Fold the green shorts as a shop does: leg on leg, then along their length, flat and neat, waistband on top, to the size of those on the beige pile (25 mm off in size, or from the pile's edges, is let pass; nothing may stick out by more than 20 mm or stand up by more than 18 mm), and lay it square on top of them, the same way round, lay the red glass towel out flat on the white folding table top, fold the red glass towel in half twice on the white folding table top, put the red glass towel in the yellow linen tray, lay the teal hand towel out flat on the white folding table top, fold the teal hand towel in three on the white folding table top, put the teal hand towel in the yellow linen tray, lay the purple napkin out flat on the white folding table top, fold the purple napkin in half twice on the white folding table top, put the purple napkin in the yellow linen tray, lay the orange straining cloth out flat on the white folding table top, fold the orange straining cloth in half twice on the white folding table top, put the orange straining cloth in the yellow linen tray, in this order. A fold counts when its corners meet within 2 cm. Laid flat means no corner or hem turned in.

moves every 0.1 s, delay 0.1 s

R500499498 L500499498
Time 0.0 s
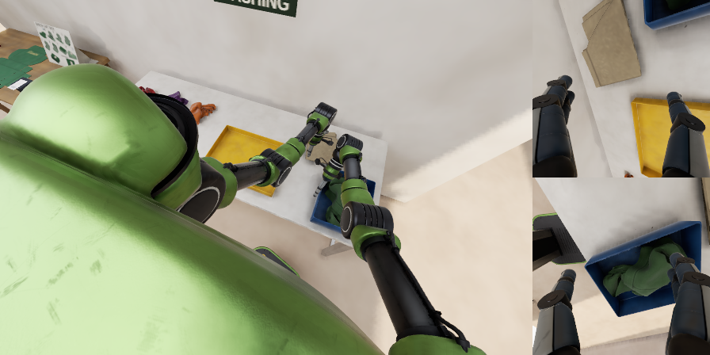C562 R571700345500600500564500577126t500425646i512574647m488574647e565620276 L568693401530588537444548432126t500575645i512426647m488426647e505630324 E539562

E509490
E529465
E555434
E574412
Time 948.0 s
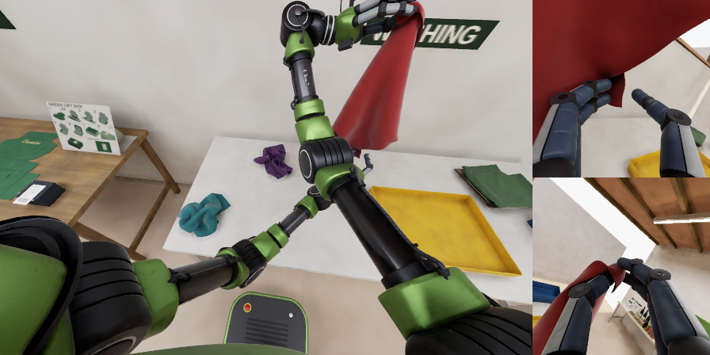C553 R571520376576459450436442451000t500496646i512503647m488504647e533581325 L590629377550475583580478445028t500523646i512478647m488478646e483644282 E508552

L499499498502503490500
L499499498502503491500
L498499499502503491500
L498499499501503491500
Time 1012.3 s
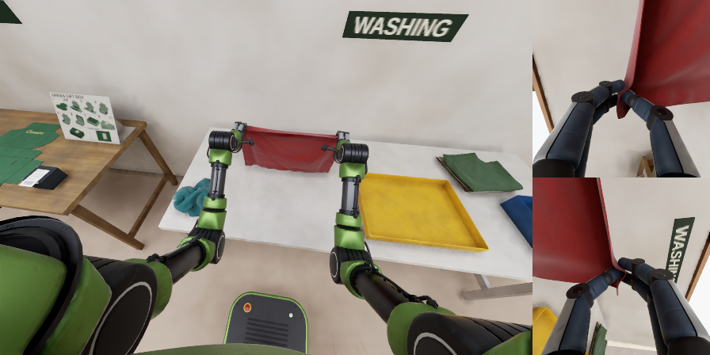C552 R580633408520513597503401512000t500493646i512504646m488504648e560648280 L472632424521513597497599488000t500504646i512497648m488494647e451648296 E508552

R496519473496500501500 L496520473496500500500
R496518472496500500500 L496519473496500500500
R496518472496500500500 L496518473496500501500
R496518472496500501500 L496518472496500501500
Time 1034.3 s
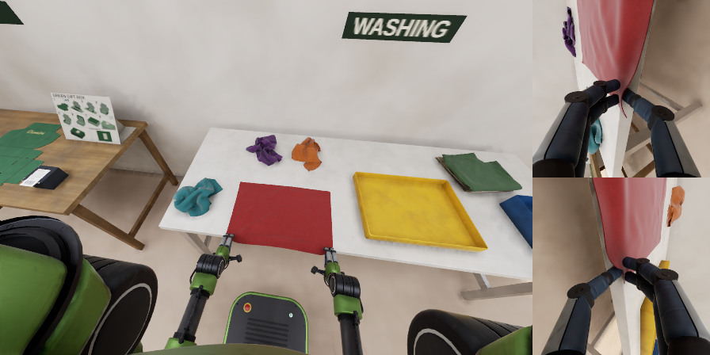C552 R566716309511551585507414550000t500493646i512510648m488511647e547649189 L455715324511551585494586449000t500506646i512490648m488492647e439648203 E508552

R502477511495499501500 L502479510495500501500
R502477514495500501500 L502477515495500501500
R502479517495500501500 L502478518495500501500
R503479519495500500500 L502479519495500501500
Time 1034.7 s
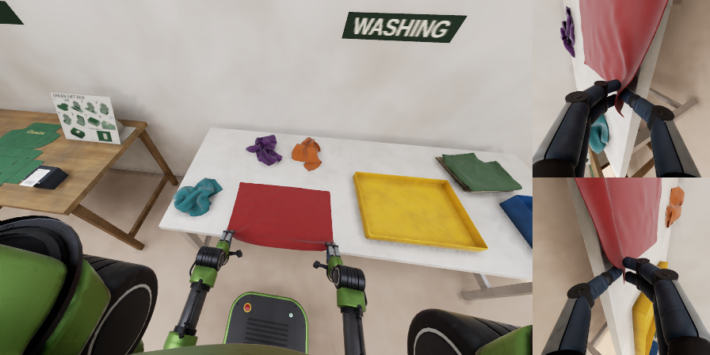C552 R566708312510555583507417555000t500493646i512510648m488510647e547650192 L456709326510556582493583445000t500505646i512491647m488492647e439650206 E508552

R503480519495500500500 L502480519496500500500
R503480519496500500500 L502480520496500500500
R502481520496500501500 L503481520496500500500
R503481520497500501500 L503481521496500501500
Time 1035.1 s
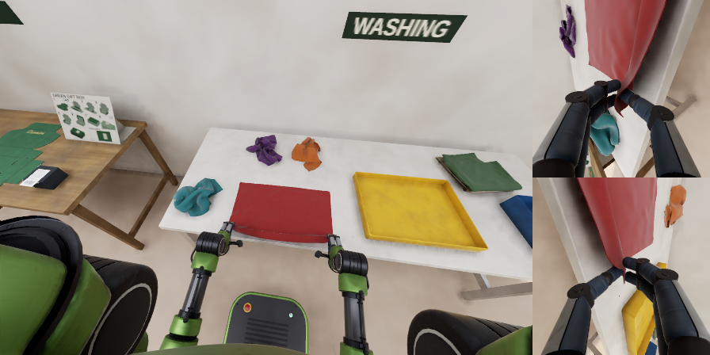C552 R567701318510560579508420559000t500493646i512510648m488510647e549654200 L456702333510560579492580440000t500505646i512491647m488492647e440654213 E508552

R503482520497500501500 L504482521497500501500
R503482520497500500500 L504482521497500501500
R503483521497500500500 L503482520
R503483521497500500500 L503482521497500500500
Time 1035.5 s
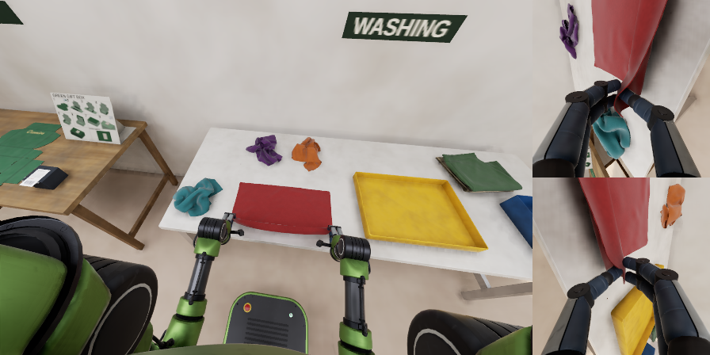C552 R568695326509563577508422562000t500493646i512510648m488510647e550657209 L458695340510564577491577437000t500505646i512491647m488492647e442657223 E508552

R504485522 L503484522
R504486523498500501500 L504487523497500500500
R504488524498500501500 L504489524
R504489525498500500500 L504489524498500500500
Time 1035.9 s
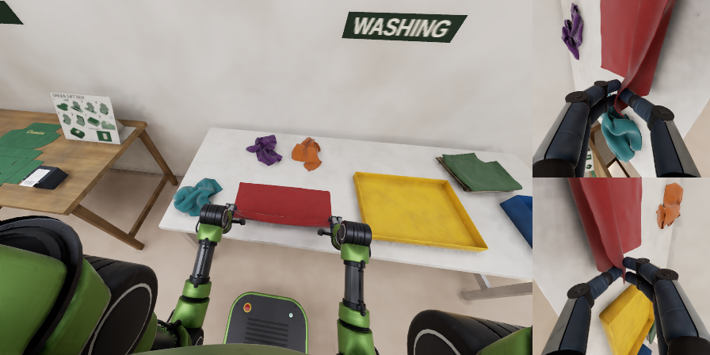C552 R569690333509565575508424565000t500493646i512510648m488510647e552660220 L459690348509566575491575435000t500505646i512491647m488492647e443660234 E508552

R504491525498500500500 L504491525498500500500
R504492525498500500500 L504492525
R504494525498500500500 L504494525498500501500
R504496526497500500500 L504496525497500501500
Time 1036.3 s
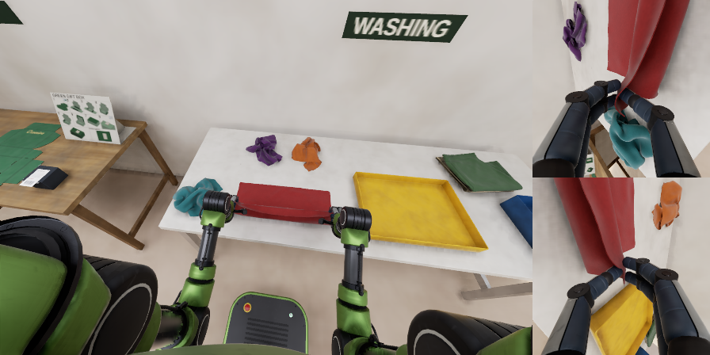C552 R571686342509567573509426567000t500493646i512510648m488510647e554661231 L460687356509568573491574433000t500505646i512491647m488492647e445661245 E508552

R504500526496500501500 L504500525496500501500
R504504525495500501500 L504504525495500501500
R504507524495500501500 L503508524495500501500
R503510523495500501500 L503510523495500500500
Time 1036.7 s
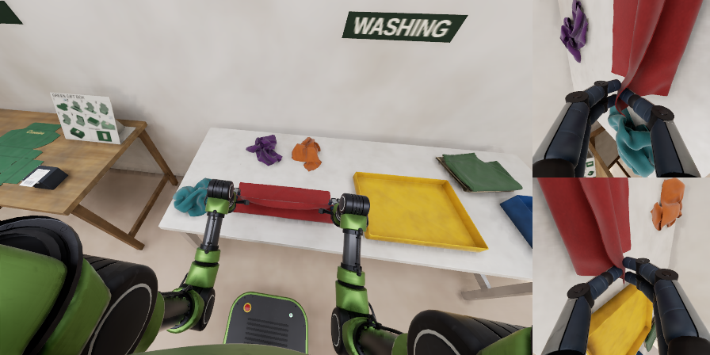C552 R572686351509571570509429570000t500493646i512510648m488510647e556660243 L461687365509571570491570430000t500505646i512491647m488492647e446661257 E508552

R503511523495500501500 L503512522495500500500
R503512522495500501500 L503512522495500501500
R503513522494500501500 L503513522494500501500
R503514522493500501500 L503514522493500501500
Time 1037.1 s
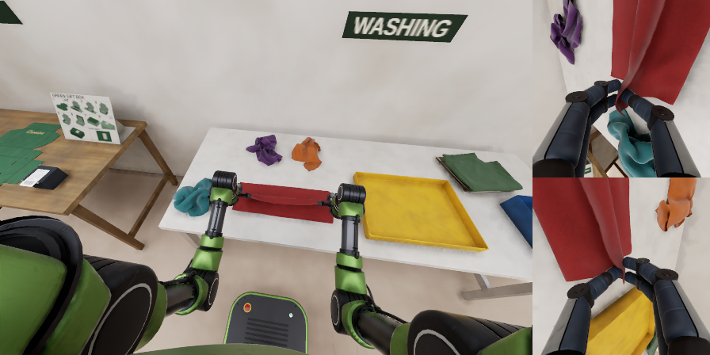C552 R573691360508575566510434574000t500493646i512510648m488510647e558659253 L462691374508575565490566425000t500505646i512491647m488492647e448659267 E508552

R503515521492500501500 L503515522492500501500
R504515520491500501500 L503516521491500501500
R504516519491500501500 L503516520491500501500
R503516519491500501500 L503517519491500501500
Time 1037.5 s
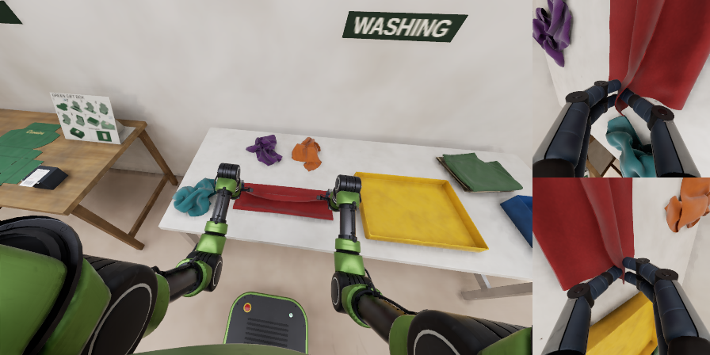C552 R574696367507581558511441580000t500493646i512510648m488510647e559656264 L463697381507581558489558419000t500505646i512491647m488492647e449656278 E508552

R502517518490500501500 L503517518490500501500
R502516517490500501500 L503516517490500502500
R502514516489500501500 L503514516489500502500
R502512515489500502500 L503512515489500502500
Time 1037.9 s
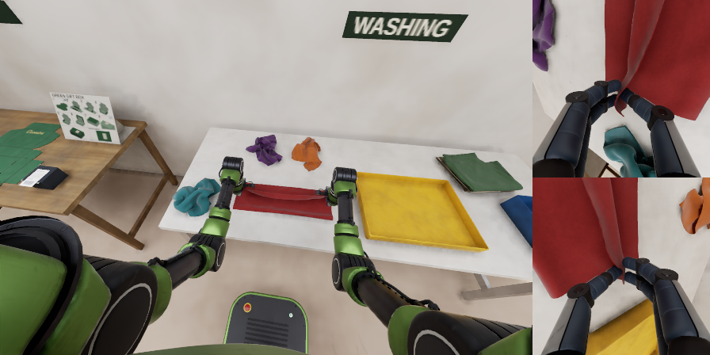C552 R575703374506587548511451587000t500493646i512510647m488510647e561650276 L464704388506588548489548413000t500505646i512491647m488492647e451650291 E508552

R502511514489500502500 L502511513489500501500
R502510512490500502500 L502510512489500501500
R501509510490500501500 L501509511490500501500
R501508508490500501500 L501507509490500501500
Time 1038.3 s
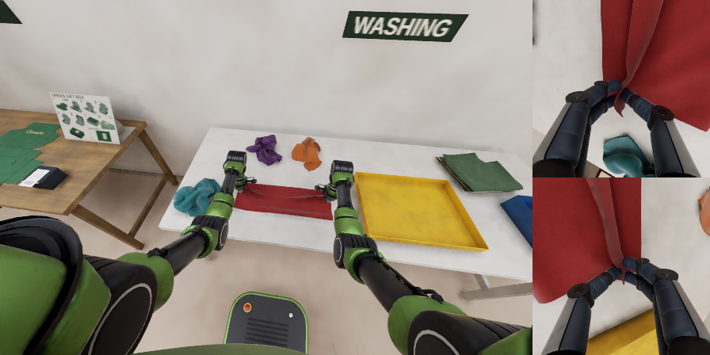C552 R578706380505593536513464592000t500493646i512510647m488510647e564640291 L468707396505593535487536408000t500505646i512492647m488492647e454640307 E508552

R501506507491500501500 L501505506491500501500
R501503504493500501500 L500503504493500501500
R500501502 L500501501496500501500
hold
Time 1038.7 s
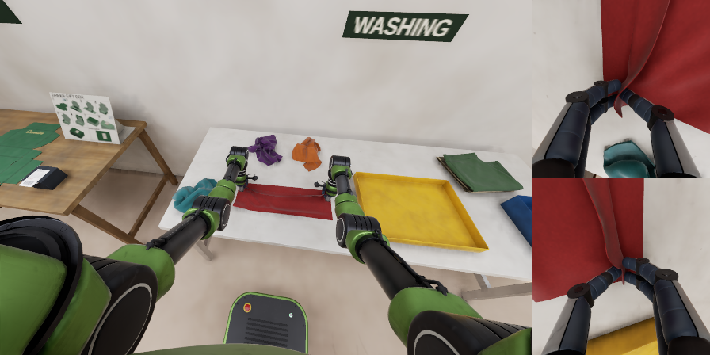C552 R578709383503597526514474596000t500493646i512510647m488510647e565631301 L468709399504597525486525404000t500505646i512492647m488492647e456631318 E508552

hold
R500498498
hold
hold
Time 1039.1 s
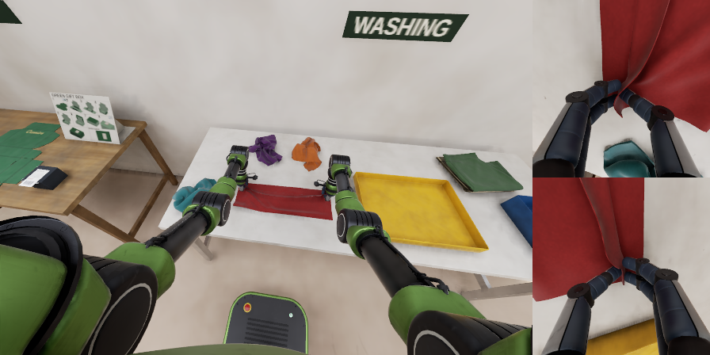C552 R578709383503597524514475596000t500493646i512510647m488510647e566629303 L468709399503597523486524404000t500505646i512492647m488492647e456629319 E508552

hold
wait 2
R500498497 L499498497
hold
hold
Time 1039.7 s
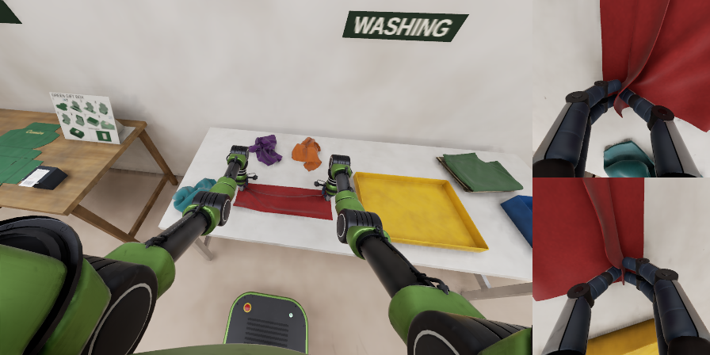C552 R578709383503597524514475596000t500493646i512510647m488510647e566629303 L468709399503597523486524404000t500505646i512492647m488492647e456629319 E508552

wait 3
L500498499
R500497499 L500497499
L500496499501500500500
R500495499501500500500 L499495498502500500500
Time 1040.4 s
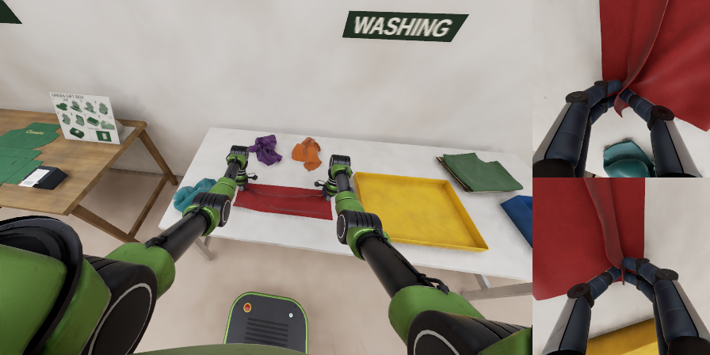C552 R579709383503597524514476596000t500493646i512510647m488510647e566630302 L468709399503597523486524404000t500505646i512492647m488492647e456629319 E508552

R501495498502500500500 L498494498
R501495497 L498494498502500500500
R501495498502500500500 L498494498502500499500
R501495498502500499500 L498495499502500499500
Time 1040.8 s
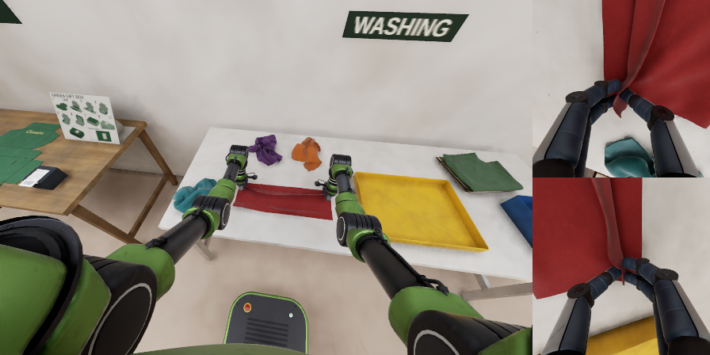C552 R579707383503597526514474596000t500493646i512510647m488510647e566631301 L468708399503597525486525404000t500505646i512492647m488492647e455631317 E508552

R501495499502500499500 L498494499502500499500
R501495499502500499500 L499494499502500500500
R501495498502500500500 L499494498502500500500
R501495498502500500500 L499494499502500500500
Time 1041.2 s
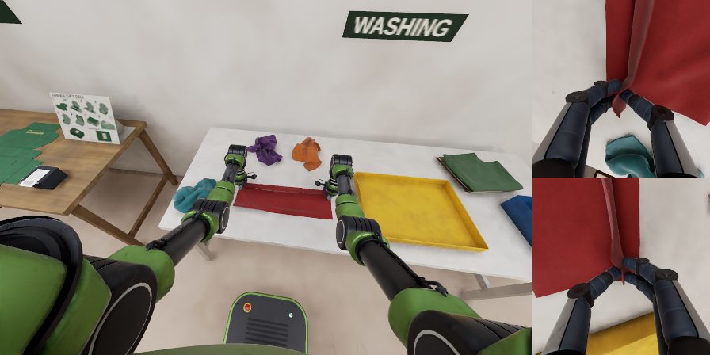C552 R579706383504596528514472595000t500493646i512510647m488510647e565633299 L467706399504596528486528405000t500505646i512492647m488492647e455634315 E508552

R502495498 L498495499502500500500
L498496499502500500500
R501497499501500500500 L499497499
hold
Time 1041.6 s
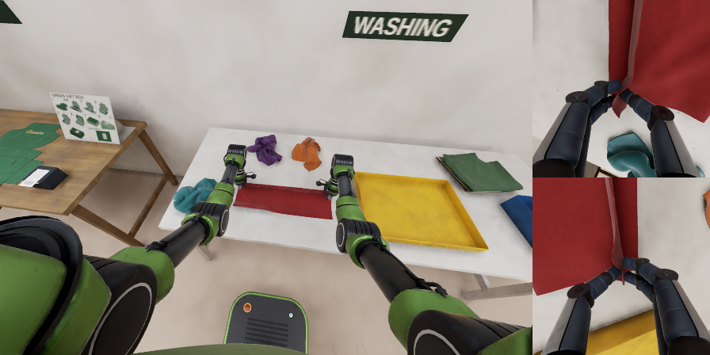C552 R580704383504595530514470594000t500493646i512510647m488510647e565634298 L467704399504595530486530406000t500505646i512492647m488492647e454635313 E508552

hold
hold
hold
hold
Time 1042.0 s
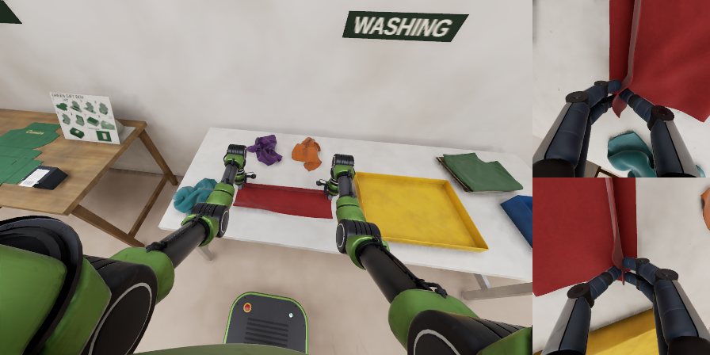C552 R580704383504595530514470594000t500493646i512510647m488510647e565635297 L467704399504595530486531406000t500505646i512492647m488492647e454635313 E508552

R500500500 L499500499
R500502501 L500502499499500500500
R500504503499500500500 L500504499498500500500
R500505504 L500505500497500500500
R501506505498500500500 L500506501496500501500
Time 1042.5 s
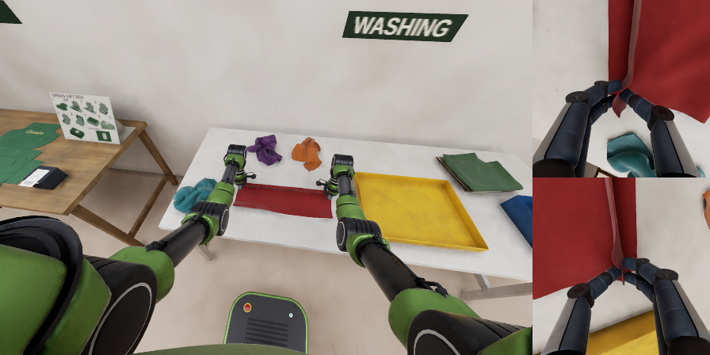C552 R577707382503595530512470595000t500493646i512510647m488510647e565636297 L464707396504596529488529405000t500505646i512492647m488492647e453636310 E508552

R501507504 L500506501496500501500
R501506505498500500500 L500507501496500501500
R500506504 L500506501496500500500
R500505505498500500500 L500506501495500500500
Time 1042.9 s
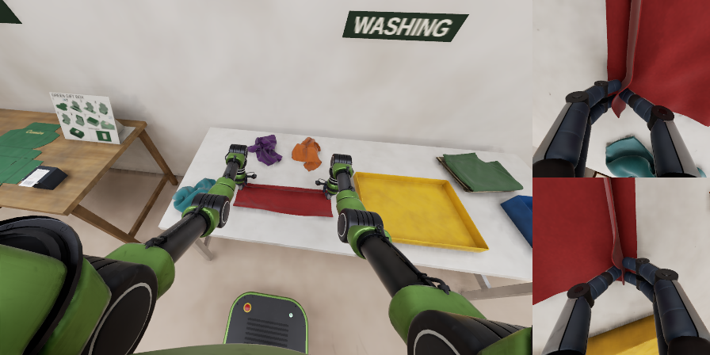C552 R580708386504596527514472595000t500493646i512510647m488510647e566629303 L467708400503597524486524404000t500505646i512492647m488492647e455630318 E508552

R500506504498500500500 L500506500495500501500
R501505504498500500500 L500504499495500501500
L500502498
R500499499499500500500
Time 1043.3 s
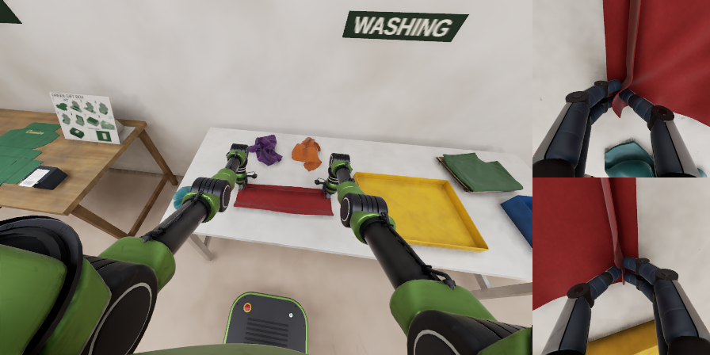C552 R580711388504597525514475596000t500493646i512510647m488510647e567620311 L467710400502598518486518403000t500505646i512492647m488492647e456620326 E508552

R500499496 L499499496
hold
hold
hold
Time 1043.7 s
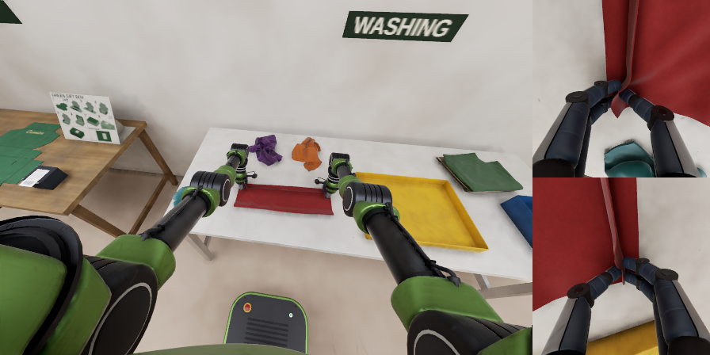C552 R581711388504597525514475596000t500493646i512510647m488510647e568612315 L467711400502598518486518403000t500505646i512492647m488492647e457616329 E508552

hold
L500498497
R500497498501500500500t500514493i500488495m500490496e500505497 L500498499t500488494i500511496m500509496
R500497500502500500500t500506496i500494497m500495498 L500497501502500500500t500495497i500506498m500505498
R501496503504500499500t500491499i500506499m500507500 L501496504504500500500t500510499i500493499m500493499
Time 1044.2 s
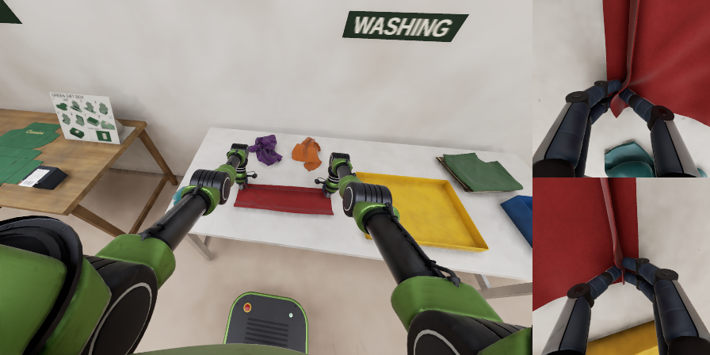C552 R581711389504597525514475596000t500493646i512510647m488510647e568612315 L467711401503598518486518403000t500505646i512492647m488492647e457615330 E508552

R501494505506500499500t500496499i500501499m500501500 L501495505505500499500t500505500i500499500m500499500
R501494505507500499500t500487500i500510500m500510500 L501494508506500499500t500514499i500490499m500489500
R501494506507500499500t500494500i500504500m500503500 L501495507506500499500t500506500i500496500m500496500
R501495505505501500500t500488500i500511500m500511500 L501495506506500499500t500512500i500489500m500489500
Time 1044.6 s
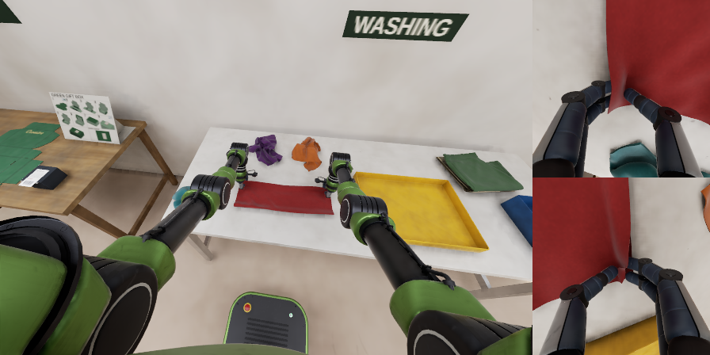C552 R581709391505595531513469594013t500485645i512514646m488515647e567620310 L468709404503597523486524404011t500515645i512487647m488487646e457618327 E508552

R501495504504501500500t500486500i500514500m500514500 L500496504505500499500t500515500i500484500m500484500
L500497502i500486500
Lm500490500
Lt500503500
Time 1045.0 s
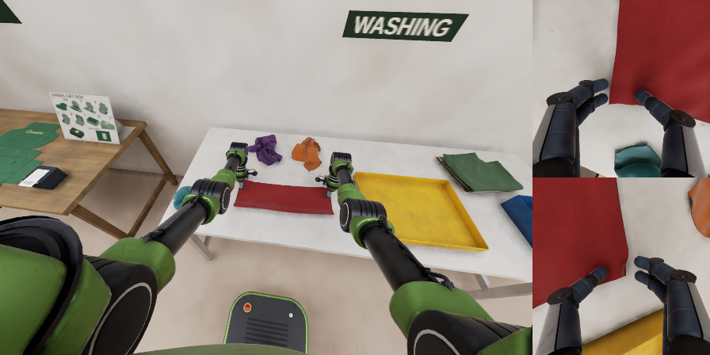C552 R582708393505594535514465592040t500471646i512528646m488528647e567623308 L468709406504596528486529405040t500529645i512472647m488472646e456622325 E508552

hold
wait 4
L499498496
hold
hold
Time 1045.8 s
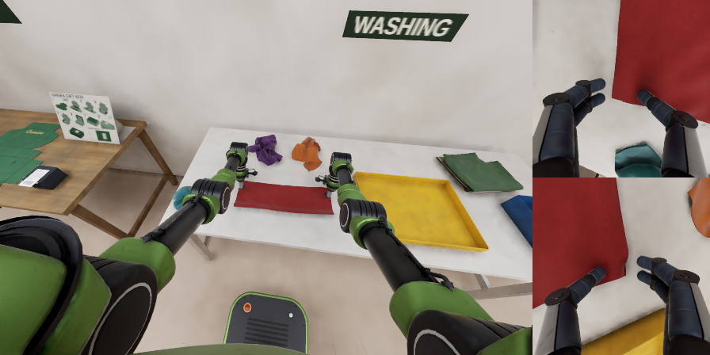C552 R582708393505594535514465592044t500469646i512530646m488530647e567623308 L468708406504596528486529405044t500531645i512470647m488470646e456622325 E508552

hold
L500499498
hold
L500498499501500500500
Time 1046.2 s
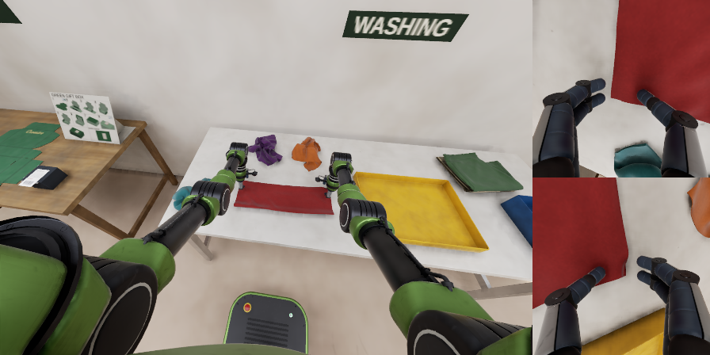C552 R582708393505594535514465592044t500469646i512530646m488530647e567623308 L468709406504596528486529405044t500531645i512470647m488470646e456622325 E508552

L499496501502500500500
L498495504505500500500t500499500i500501500m500501500
L498494507507500499500
L498494509508500499500
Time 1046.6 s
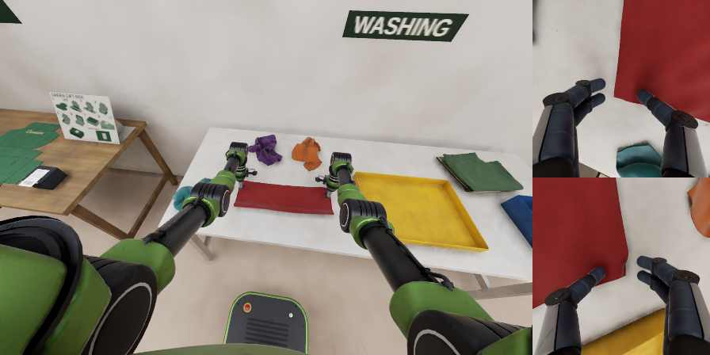C552 R582708393505594535514465592044t500469646i512530646m488530647e567623308 L468708407504595532486532406043t500531645i512470647m488470646e456623324 E508552

L497495510509500499500
L497496511508500499500t500498500i500502500m500502500
L498498511507500499500t500499500i500501500m500501500
L499499512506500499500t500498500i500502500m500502500
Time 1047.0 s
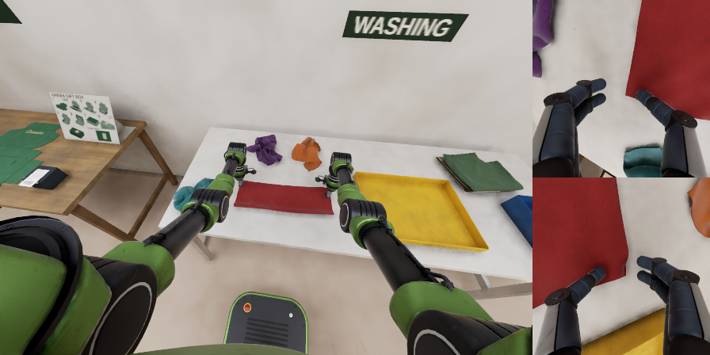C552 R582708393505594535514465592044t500469646i512530646m488530647e567623308 L467706412506591540487541410041t500529645i512472646m488471646e455627321 E508552

L499501512506500500500t500500501i500501500m500501500
L499503509504500500500t500500501i500500501
L499504505503500500500t500501500i500499500
L499503502
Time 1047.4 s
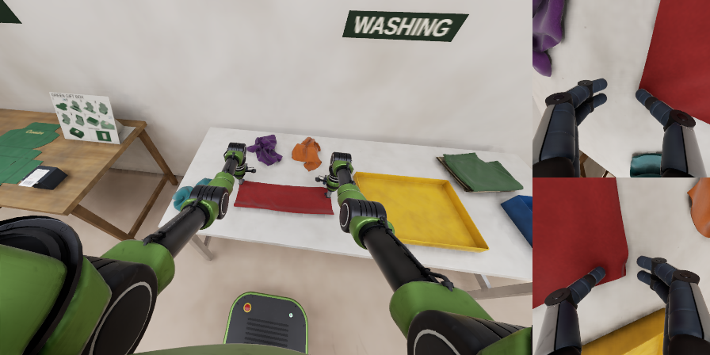C552 R582708393505594535514465592044t500469646i512530646m488530647e567623308 L467707416506589546487546412040t500529646i512472647m488473646e455625323 E508552

L499502499t500500499
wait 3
L500499498
L500500498
L500501498
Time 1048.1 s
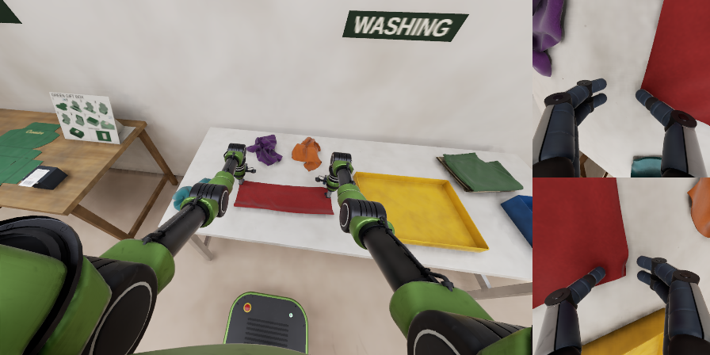C552 R582708393505594535514465592044t500469646i512530646m488530647e567623308 L466708417506588547487547413040t500529645i512472647m488473646e455624324 E508552

L500501498t500500501
L500502498t500501501
L499503498
R499499499
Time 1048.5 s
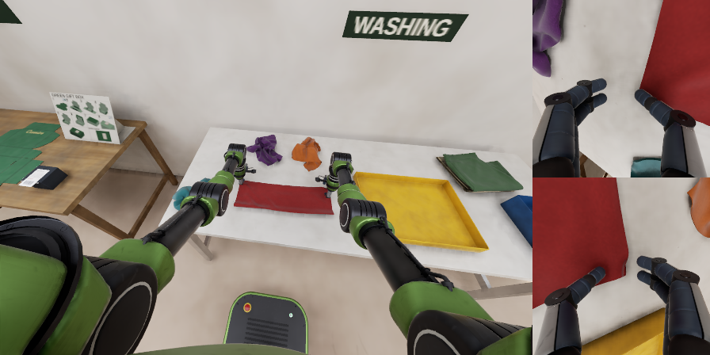C552 R579710392504593535513465593044t500469646i512530646m488530647e566625307 L464711414505588547488547412038t500527645i512472647m488473646e453625321 E508552

L499503497t500504501
hold
Lt500505501
Lt500506501
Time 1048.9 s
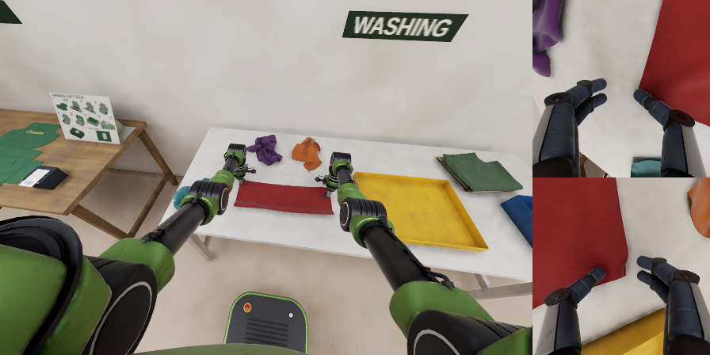C552 R579710392504593535513465593044t500469646i512530646m488530647e566624307 L464711414505588547488547412037t500526645i512472647m488473646e453624322 E508552

hold
Lt500507502
Lt500508502
L499502496
L499501495t500508502
L499501494t500508502
L499501494t500509502
L499502493
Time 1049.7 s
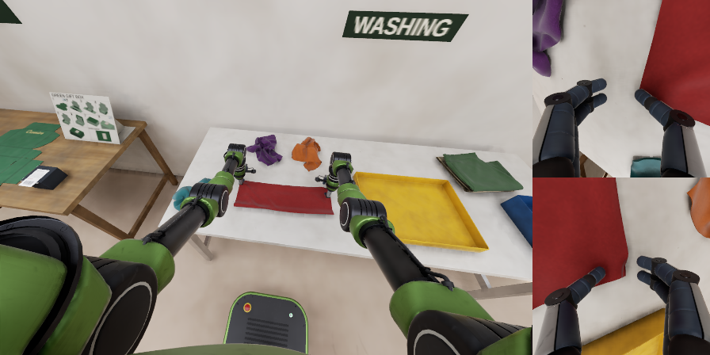C552 R581709393505594535514465592044t500469646i512530646m488530647e567622309 L466709417506588547487547413039t500528646i512472647m488473646e455624324 E508552

L499503493t500508501
L499503492t500508501
L499503493
L499503493
